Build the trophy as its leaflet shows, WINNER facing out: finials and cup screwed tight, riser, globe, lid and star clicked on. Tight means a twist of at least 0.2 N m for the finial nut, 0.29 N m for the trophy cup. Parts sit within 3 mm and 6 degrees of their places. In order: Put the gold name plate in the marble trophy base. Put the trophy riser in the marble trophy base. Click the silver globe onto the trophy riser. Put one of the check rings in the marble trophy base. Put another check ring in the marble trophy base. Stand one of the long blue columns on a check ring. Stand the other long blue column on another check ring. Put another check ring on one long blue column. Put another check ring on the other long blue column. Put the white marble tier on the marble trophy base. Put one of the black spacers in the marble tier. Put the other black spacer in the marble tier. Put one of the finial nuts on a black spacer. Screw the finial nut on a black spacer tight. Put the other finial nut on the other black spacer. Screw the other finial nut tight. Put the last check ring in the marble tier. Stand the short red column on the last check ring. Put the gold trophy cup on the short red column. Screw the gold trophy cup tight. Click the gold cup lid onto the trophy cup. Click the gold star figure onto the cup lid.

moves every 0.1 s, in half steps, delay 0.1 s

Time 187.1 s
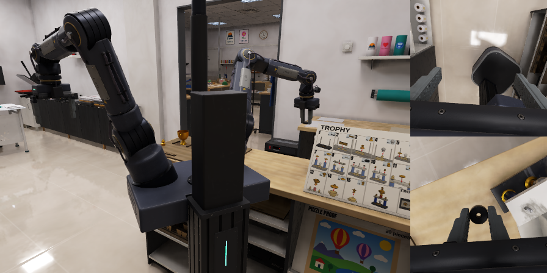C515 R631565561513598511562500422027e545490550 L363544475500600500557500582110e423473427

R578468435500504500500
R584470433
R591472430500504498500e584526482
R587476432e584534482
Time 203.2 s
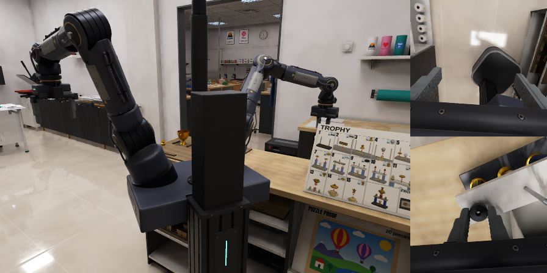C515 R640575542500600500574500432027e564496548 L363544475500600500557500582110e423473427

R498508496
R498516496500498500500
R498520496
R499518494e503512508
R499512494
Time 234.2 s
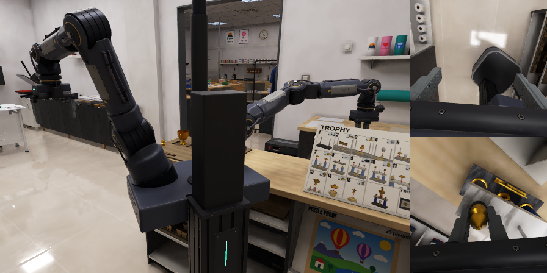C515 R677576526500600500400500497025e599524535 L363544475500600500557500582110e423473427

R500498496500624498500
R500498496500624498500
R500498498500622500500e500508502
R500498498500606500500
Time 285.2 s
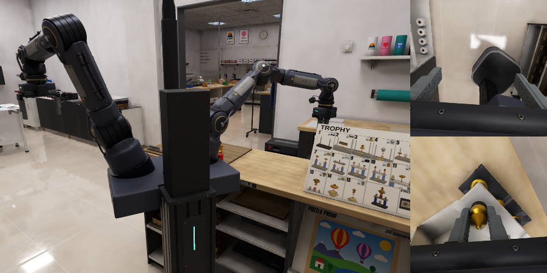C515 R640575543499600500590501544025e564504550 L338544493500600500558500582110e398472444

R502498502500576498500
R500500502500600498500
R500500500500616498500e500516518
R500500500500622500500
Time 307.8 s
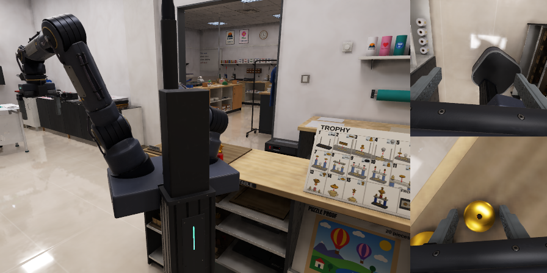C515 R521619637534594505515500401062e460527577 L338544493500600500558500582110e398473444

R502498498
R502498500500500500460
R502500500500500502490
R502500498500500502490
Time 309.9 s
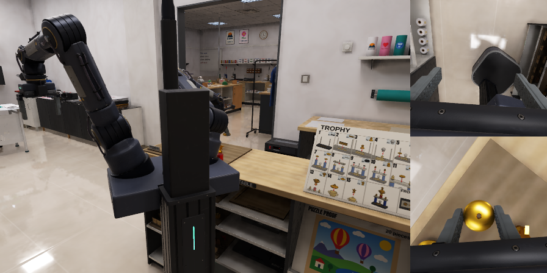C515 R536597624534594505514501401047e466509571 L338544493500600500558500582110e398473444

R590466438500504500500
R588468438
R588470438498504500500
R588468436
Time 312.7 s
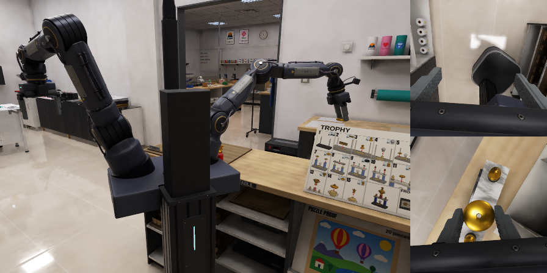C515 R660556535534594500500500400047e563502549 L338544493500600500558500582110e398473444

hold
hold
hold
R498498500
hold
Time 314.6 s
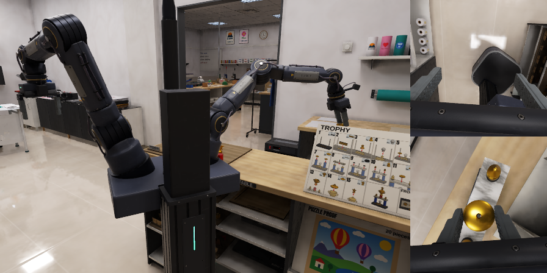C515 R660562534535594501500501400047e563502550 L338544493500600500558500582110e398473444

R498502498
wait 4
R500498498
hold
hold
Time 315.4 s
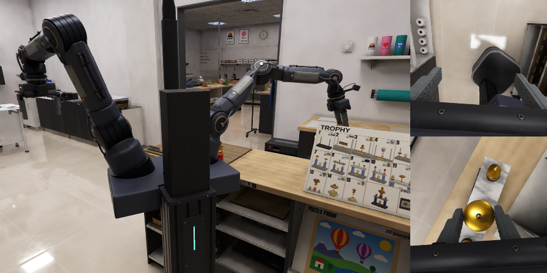C515 R660563534534594501500501400047e563502550 L338544493500600500558500582110e398473444

R500524498e503512510
R500550498
R500564496
R499558494
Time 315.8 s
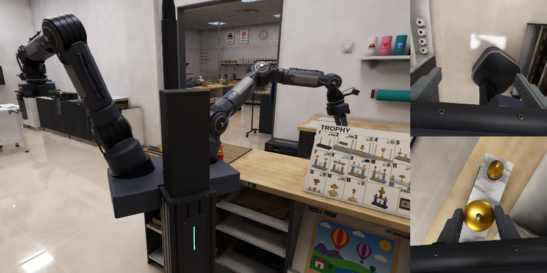C515 R660571534534594501500501400047e564505552 L338544493500600500558500582110e398473444

R499544494
R501532494
R501516494
hold
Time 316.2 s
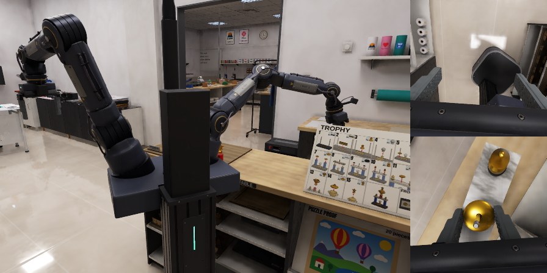C515 R660578534534594501500501400047e565507552 L338544493500600500558500582110e398473444

hold
hold
R501500494498502500514
R501500494498502500513
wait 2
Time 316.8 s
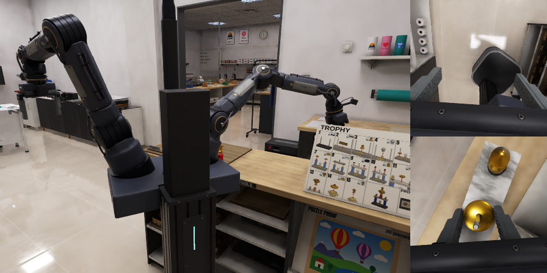C515 R660578534534594501500501400048e565508553 L338544494500600500558500582110e398473444

R500498498
hold
R496484502
R494462501
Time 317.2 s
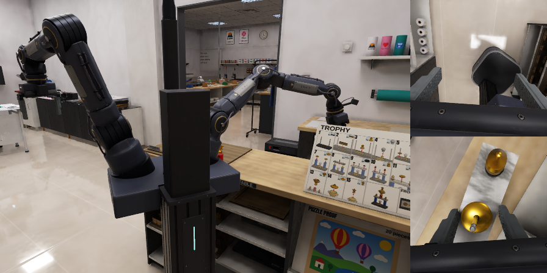C515 R660578533535594500499501400060e566508552 L338544493500600500558500582110e398473444

R484436505
R465420509500504498500
R440426517500508496500e432442514
R418450523500510496500
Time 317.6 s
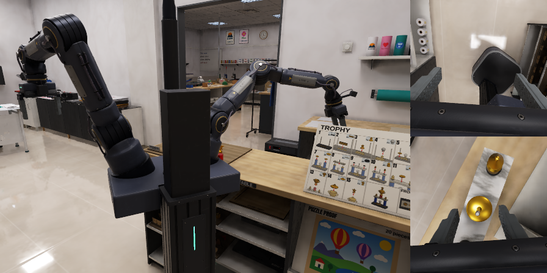C515 R657567535535594500499501400060e560501552 L338544493500600500558500582110e398473444

R402478523500510498500
R396496519498510498500
R394508518498510498492
R396518519500510498500
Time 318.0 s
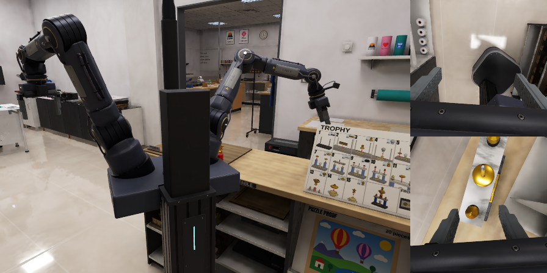C515 R638561539538593498492501400060e541488554 L338544493500600500558500582110e398473444

R398524519500510498500e410476514
R398528523498510498500
R397528525498510498500
R393532524498510498500
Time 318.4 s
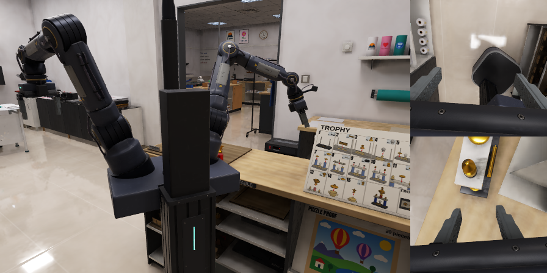C515 R617565543539592495485501401052e523482555 L338544493500600500558500582110e398473444

R396534521498510496500
R396534521498510496500
R394532520500510498500
R394528520500510498500
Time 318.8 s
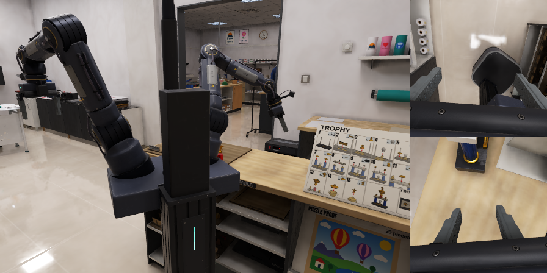C515 R595572548542590491478501402052e501485562 L338544493500600500558500582110e398473444

R398526519498510498500
R396526521498510498500
R396528521498510498500e378564499
R396526523498510498500e375572487
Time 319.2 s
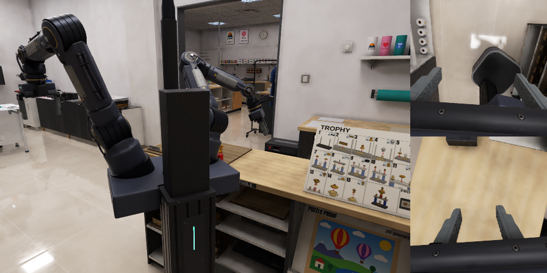C515 R573578553543589488471501404052e477494565 L338544493500600500558500582110e398473444

R396526523500510498500e376578469
R396526519500510500500
R396528517498510500500
R400532519498510500500
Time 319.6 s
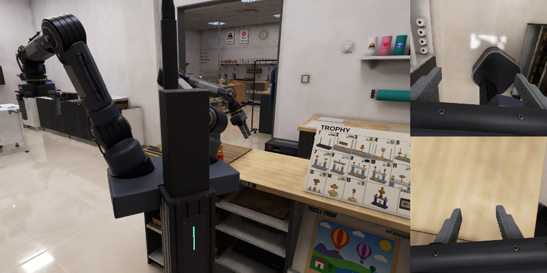C515 R551583557544588484464501407052e451509559 L338544493500600500558500582110e398473444

R404538519498510498500
R406546520498508498500
R412552516498508500500
R422560515500508500500e463562448
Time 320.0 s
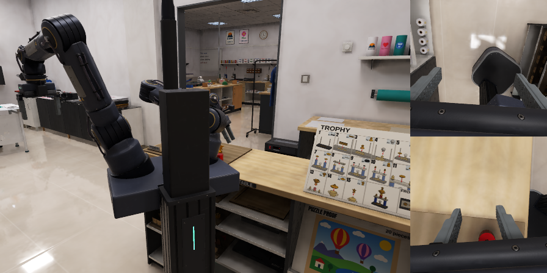C515 R531591561546587480458501409052e433525544 L338544493500600500558500582110e398473444

R445560511500506502500e473552467
R471552507
R491536505
R500518502500500502500
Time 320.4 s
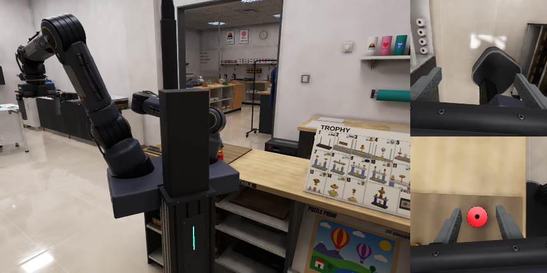C515 R518603563545586477454501411052e427537537 L338544493500600500558500582110e398473444

R502506500
hold
hold
hold
hold
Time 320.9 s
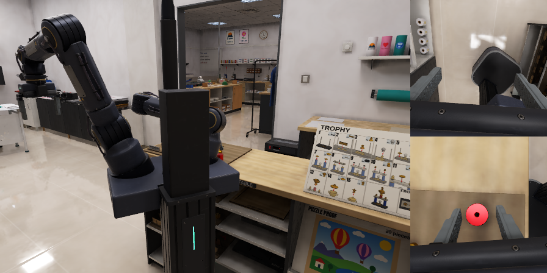C515 R518605564545587477454500411052e428537537 L338544493500600500558500582110e398473444

R506500499
hold
hold
hold
R504516502
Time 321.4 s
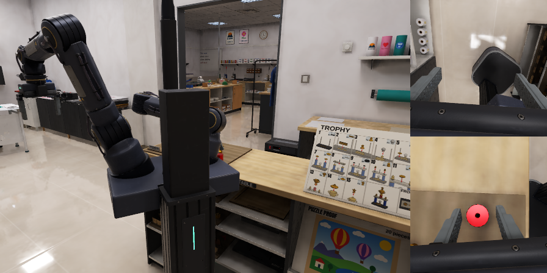C515 R519605564545587477454500411052e428537538 L338544493500600500558500582110e398473444

R504534504
R504538504
R502532502
R504528500
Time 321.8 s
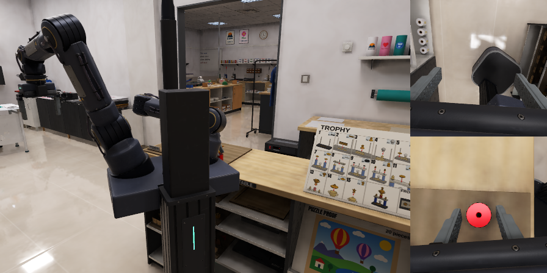C515 R519610564545587477454500411052e428539540 L338544493500600500558500582110e398473444

R502522498
R502514498
hold
hold
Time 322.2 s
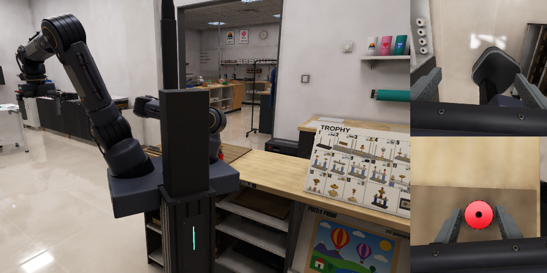C515 R519615565545587477454500411052e428542541 L338544493500600500558500582110e398473444

R502498498500500500460
R502498498500500500460e498506498
R502500500500500500460e500506500
R502500500500500500460e500504500
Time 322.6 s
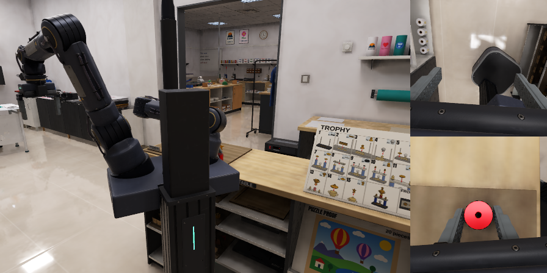C515 R519614564545586477454500411037e428542541 L338544493500600500558500582110e398472444

R502500498500500500490e498502498
R502500498500500500490
R504496498500500500490
R504474500
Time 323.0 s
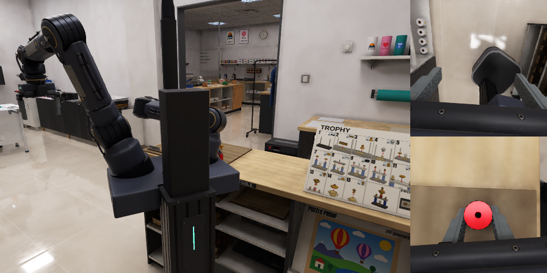C515 R519614564545586477454500411036e428543541 L338544493500600500558500582110e398472444

R504452498
R502446498
R502456500e503480492
R502474502e499494494
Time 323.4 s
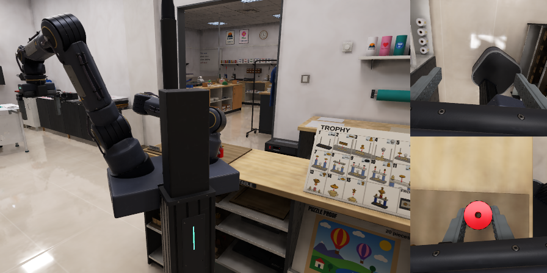C515 R519606564545587477454501411036e428538539 L338544493500600500558500582110e398472444

hold
hold
hold
hold
R512474497
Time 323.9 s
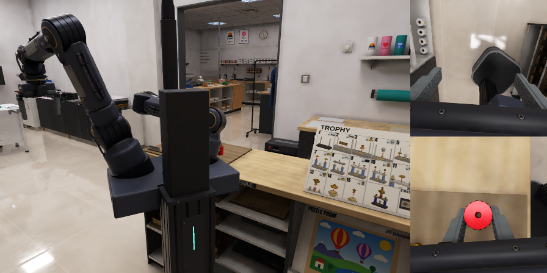C515 R519604565545586477454500411036e428537538 L338544493500600500558500582110e398473444

R527448494
R553434487500502502500
R578434483
R594438478500502500500e552450571
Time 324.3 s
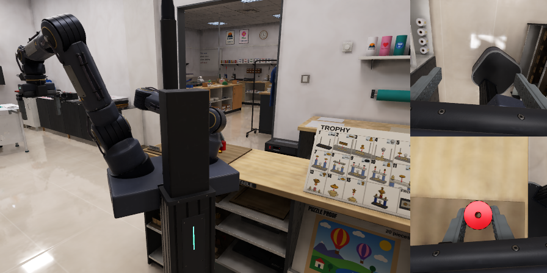C515 R524595564544587477454500411036e431530542 L338544493500600500558500582110e398473444

R600446477500502498500
R605454473500502498500
R609458472500502498500
R607464474
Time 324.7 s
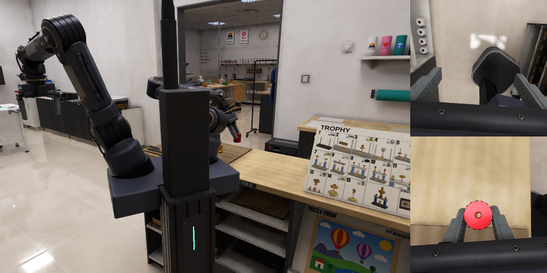C515 R544584559544587477452500412036e444519557 L338544493500600500558500582110e398473444

R605468475500502500500
R608468480
R610468482500502498500e608464548
R615468476500502498500
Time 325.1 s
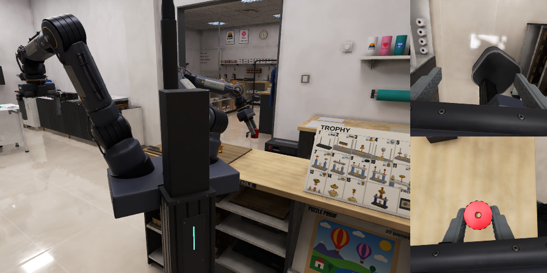C515 R565577555543587476451500413036e465507569 L338544493500600500558500582110e398473444

R615466472
R613464470500502500500
R611462472
R607466474500502498500
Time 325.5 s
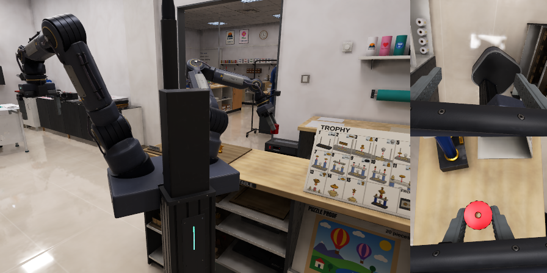C515 R592569549542587475450500414036e495498575 L338544493500600500558500582110e398473444

R609466474
R609466474
R611462472502502500500e606496485
R609462474
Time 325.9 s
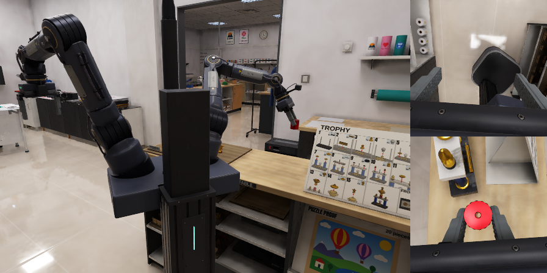C515 R611563545543587474449500414036e511495574 L338544494500600500558500582110e398473444

R608464478500502500500
R606464480
R604466479500502498500
R602470479
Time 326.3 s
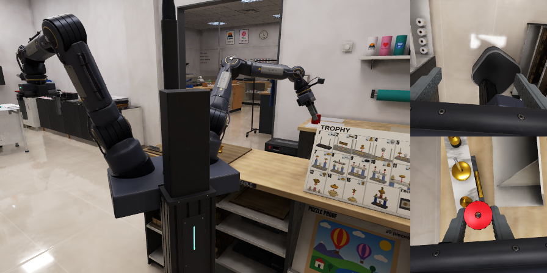C515 R634555540542587474447499415036e533497570 L338544493500600500558500582110e398473444

R600478479
R590490480502500500500e591544468
R572506482
R541522490
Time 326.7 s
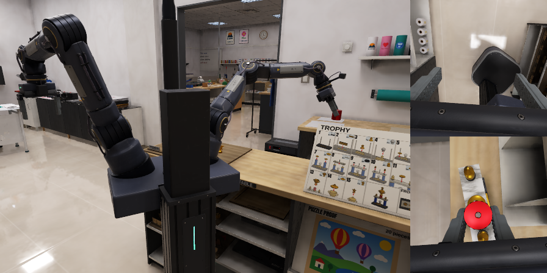C515 R655550535541587473446500416036e553504563 L338544493500600500558500582110e398473444

R514530495
R500522500
R498510500
hold
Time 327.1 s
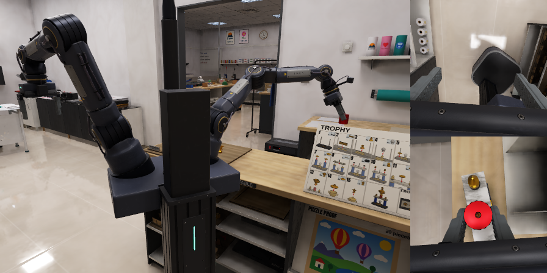C515 R660555534542587474447500415036e559508561 L338544493500600500558500582110e398473444

hold
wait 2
R496498500
R494498499
hold
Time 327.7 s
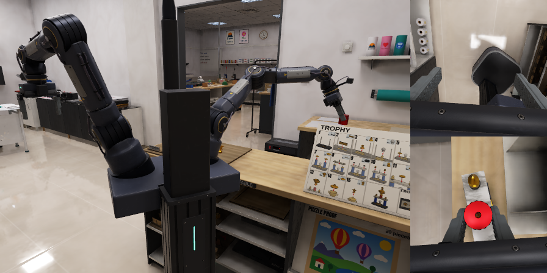C515 R660556534542587474447500415036e559508562 L338544493500600500558500582110e398473444

hold
hold
R498502498
R496506496498500498500
R496508496
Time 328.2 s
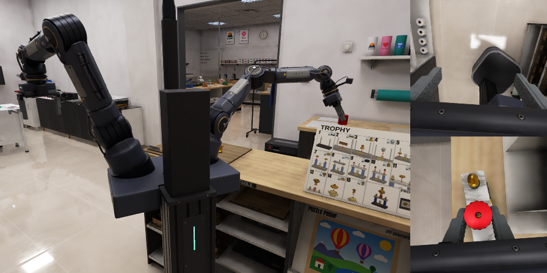C515 R660556534542587474447500415036e558508562 L338544493500600500558500582110e398473444

R496508498
R498508498
R500510498
R500506498
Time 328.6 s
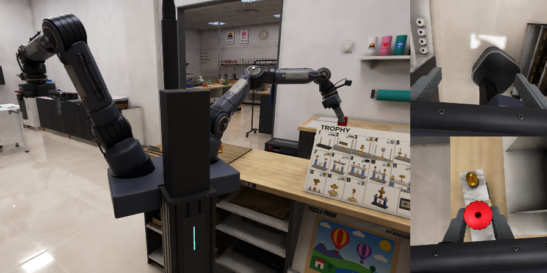C515 R659558534542587473447500415036e557508563 L338544493500600500558500582110e398473444

hold
hold
R498518498
R498540498
R500552500
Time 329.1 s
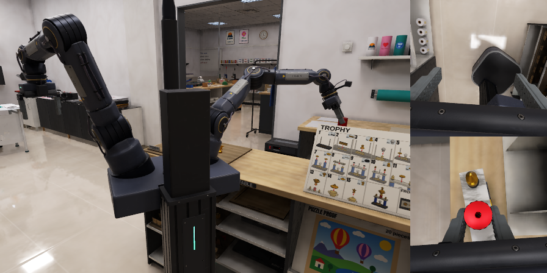C515 R659560534542586473447500415036e558509563 L338544493500600500558500582110e398473444

R500546500
R500536498
R498526498
R498514496
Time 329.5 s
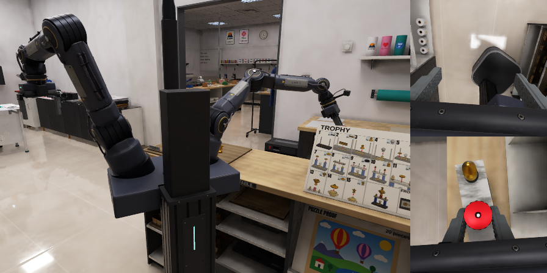C515 R659570534542586473447500415036e558512565 L338544493500600500558500582110e398473444

hold
hold
R500500498500502500514
R500500498500502500513
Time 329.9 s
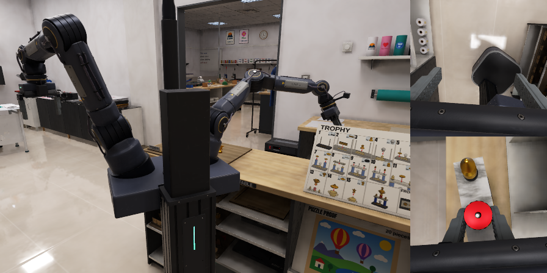C515 R659572534543586473447500415036e558513565 L338544493500600500558500582110e398473444

hold
hold
hold
hold
R498484500e500500502
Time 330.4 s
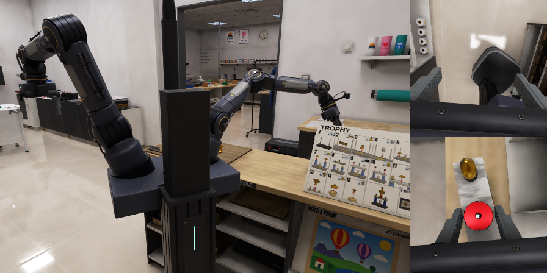C515 R660572534542586473446500416049e559513565 L338544493500600500558500582110e398473444

R498462500e498492498
R490450503e488478495
R477452508e476474502
R451464526502488502500
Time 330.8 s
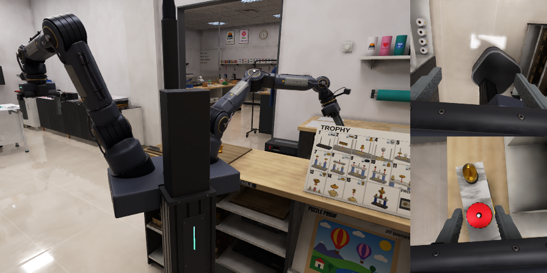C515 R659566534542586473446500416049e558511565 L338544493500600500558500582110e398473444

R426478545502470504500
R406490558501452506500
R400502561501444506500
R398508563503438508500e411416458
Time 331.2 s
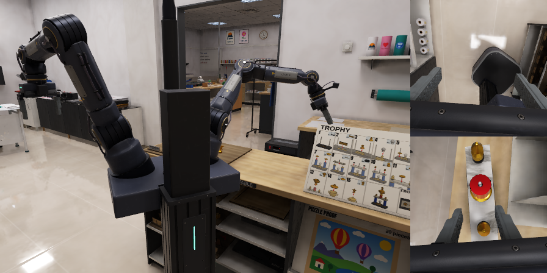C515 R643561544545588485468500405049e538494564 L338544494500600500558500582110e398473444

R400510567501438510500e422426447
R398510567499438510500e433432438
R398510565499438510500e442442434
R394510563499436510500
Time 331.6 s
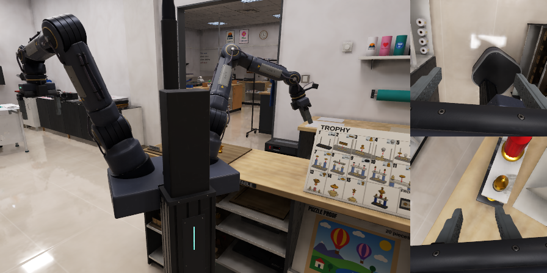C515 R625563556543590502506500400049e526482555 L338544493500600500558500582110e398473444

R398512559499438508500
R402512557497440508540
R402514561495438508540
R400512563495438508540
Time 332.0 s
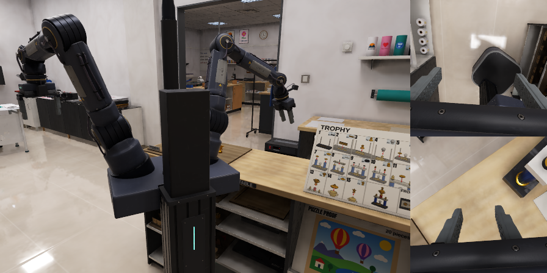C515 R604565568533593518549500413049e517474543 L338544493500600500558500582110e398473444

R396510561495438508540
R401510555493440507540
R403512555493438505532
R401512555493438505500
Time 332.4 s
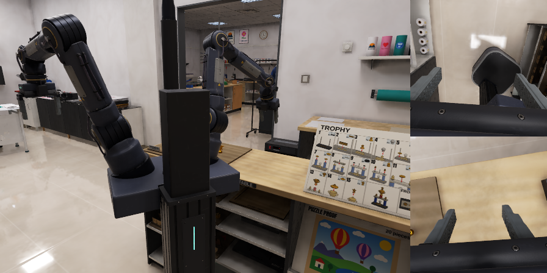C515 R582568581519595526582500442077e511472538 L338544493500600500558500582110e398473444

R397512555494438503500
R399510551494438503500
R401510549492436501500
R403510551492438501500
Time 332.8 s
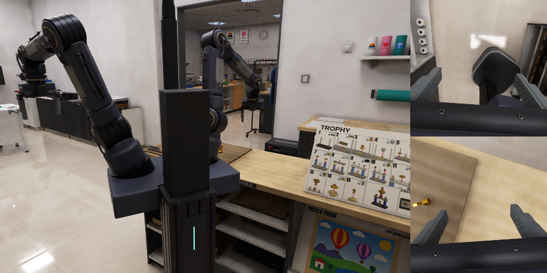C515 R561571592504596526599500483094e509471535 L338544493500600500558500582110e398473444

R401512553492438501500e501504516
R399514555492438499500
R397514555494438497500
R399514553494438497500
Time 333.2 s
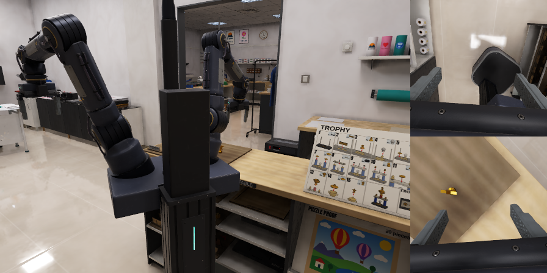C515 R541573603494598520596500528094e509471538 L338544493500600500558500582110e398473444

R403512553494438497500
R405510554494438497500e459524549
R403510553494438495500
R403512551495438493500
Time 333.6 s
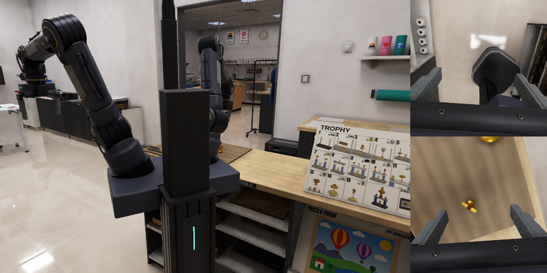C515 R520576614490599511574500567094e502475547 L338544493500600500558500582110e398473444

R403510549497440494500
R399510551499438494500
R403510553499438494500
R405514554499438494500e451544548
